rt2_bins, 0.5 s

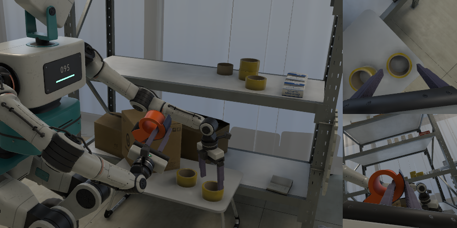R 428 170 650, 0 94 35, 92 13 -36, 28. L 557 423 342, 9 11 -99, 79 -61 0, 112. Camera 897 -1052 1199, -32 88 -35, 94 35 3

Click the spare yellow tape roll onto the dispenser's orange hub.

0 128 128 128 128 128 128 217 127 129 100 128 128 128 32
